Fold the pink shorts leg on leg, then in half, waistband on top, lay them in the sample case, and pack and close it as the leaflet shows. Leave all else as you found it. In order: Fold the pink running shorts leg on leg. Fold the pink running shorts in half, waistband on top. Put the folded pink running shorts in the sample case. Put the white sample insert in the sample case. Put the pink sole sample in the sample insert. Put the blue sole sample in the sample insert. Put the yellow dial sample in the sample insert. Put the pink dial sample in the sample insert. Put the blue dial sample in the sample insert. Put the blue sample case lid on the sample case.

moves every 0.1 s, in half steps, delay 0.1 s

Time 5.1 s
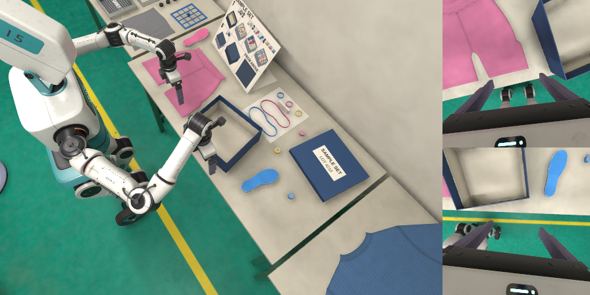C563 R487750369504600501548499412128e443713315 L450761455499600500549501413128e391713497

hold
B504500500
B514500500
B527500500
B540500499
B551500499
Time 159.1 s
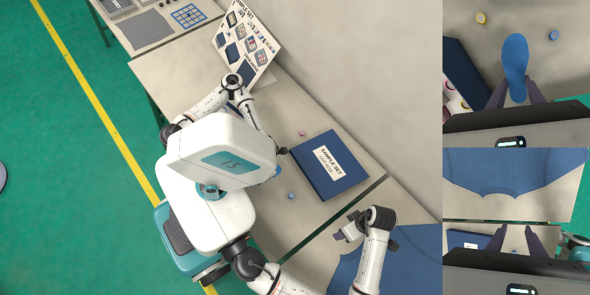C563 R616755295501600497412499452050e591715230 L542777357499600500551501414047e515711428

L495438522
L491450528500498500500
L487466531501496502500
L481478533501494502500
L476486537500494500500
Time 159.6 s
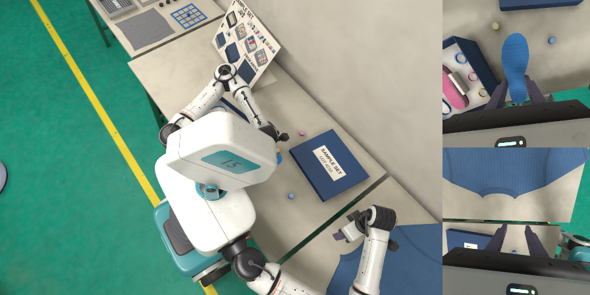C563 R616755295501600497412499452050e591715230 L540763364499600500553501415047e508703432

L473488543502492499500
L468488549501492502500
L464488554501492502500
L463494556500492500500
L460498555500492500500
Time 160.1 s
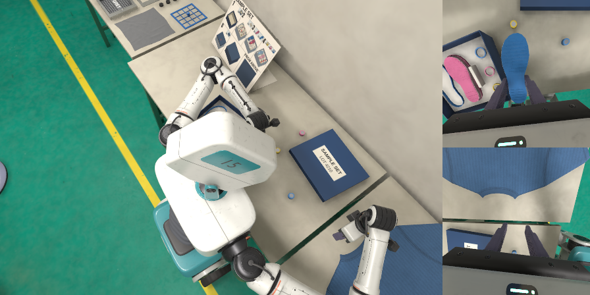C563 R616755295501600497412499452050e591715230 L532759376499600500559501419047e494703441

L461500557501494502500
L462498559501494502500
L463498556501492502500
L463498553501492502500
L460496550500492500500
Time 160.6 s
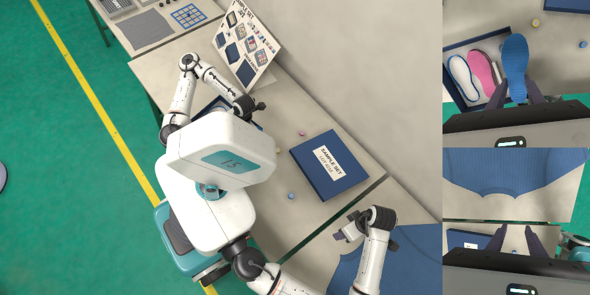C563 R616755295501600497412499452050e591715230 L522759391499600500564500423047e473706447

L456498551500494500500
L450500550501494502500
L449500549501492502500
L448500547502492499500
L447500545502494499500
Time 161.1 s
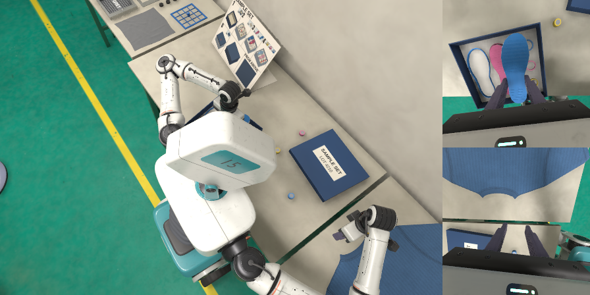C563 R616755295501600497412499452050e591715230 L509758405499600500569500428047e450709448

L447500543501494502500
L450500540501494502500
L453500538501492502500
L455502536501492502500
L462502533500494500500
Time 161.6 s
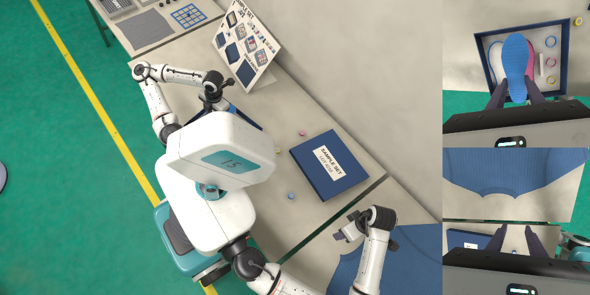C563 R616755295501600497412499452050e591715230 L497758415500600500573500432047e427712440

L469506528500494500500e459512474
L476514524e469512481
L482524519e475508482
L488530514e477502485
L493534508e482500487
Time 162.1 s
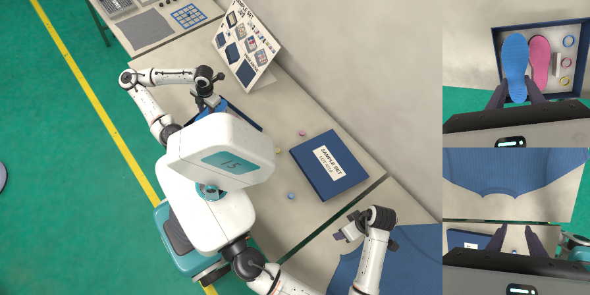C563 R616755295501600497412499452050e591715230 L487762424499600500576500435047e416715433

L497532503e488500492
L500528500e493500495
L500520500e495500497
L500514500e497500497
Le497502500
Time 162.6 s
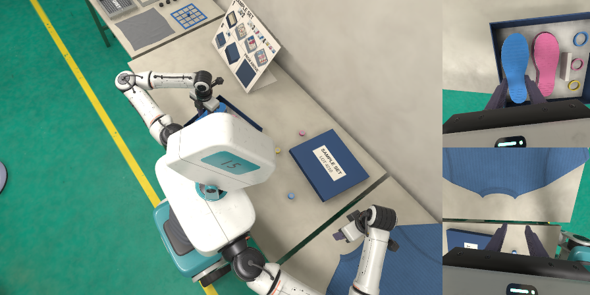C563 R616755295501600497412499452050e591715230 L486770425499600500576501435047e413715431

L500502500
hold
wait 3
L499502498
L499504498
L499504498
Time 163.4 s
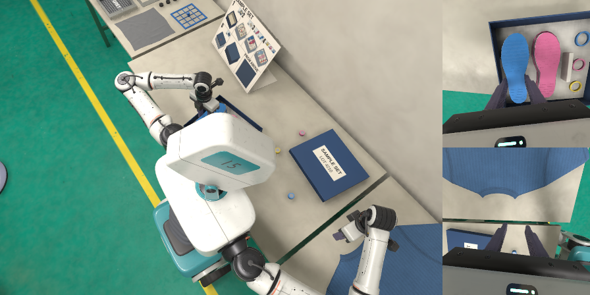C563 R616755295501600497412499452050e591715230 L486771425499600500576501435047e412715431

L499504498
L499506498
L500506497
L502506499
L502506499
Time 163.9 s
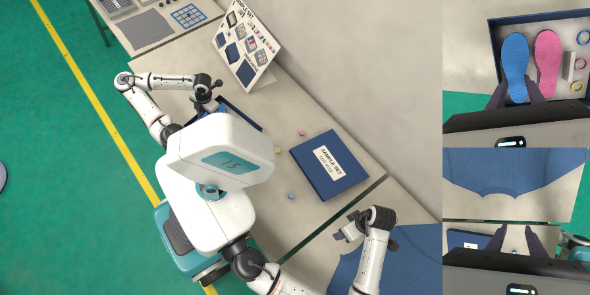C563 R616755295501600497412499452050e591715230 L486772424499600500576501435047e412715430

L500506500
L500506500
L500506500
L500506500
L500506500
